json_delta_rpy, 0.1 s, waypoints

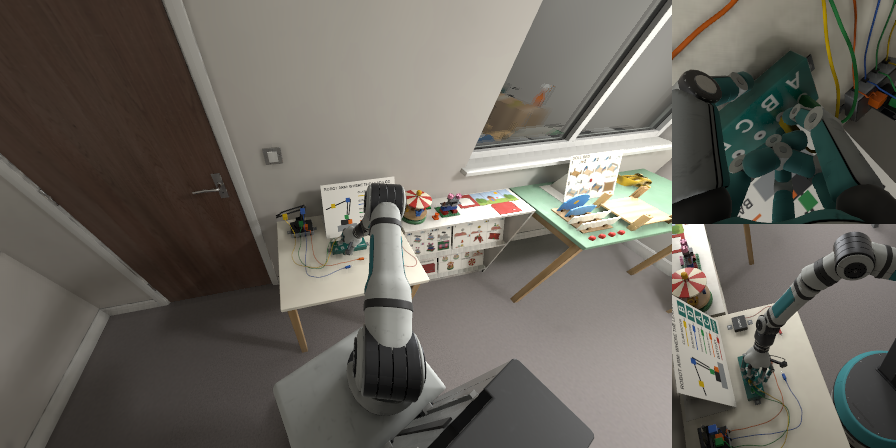R 656 -291 49, 51 21 -83, 85 -29 45, 46, tips 0 -61 146, 12 -5 147, -12 -18 92, -7 8 146, 14 5 119. Base. Camera 11 143 965, 60 -37 -71, -52 -86 0

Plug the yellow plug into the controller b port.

{"arm": {"position": {"x": 0.8, "y": 0.0, "z": -3.2}, "rotation": {"roll": -0.1, "pitch": 0.1, "yaw": 0.0}, "grip": 0.20, "thumb": {"thumb_x": 0.0, "thumb_y": -0.6, "thumb_z": 0.0}, "index": {"index_x": -14.7, "index_y": 6.1, "index_z": -9.1}, "middle": {"middle_x": 0.3, "middle_y": 1.0, "middle_z": 2.2}, "ring": {"ring_x": 10.5, "ring_y": -10.2, "ring_z": -8.2}, "little": {"little_x": 2.3, "little_y": 0.8, "little_z": -3.4}}}
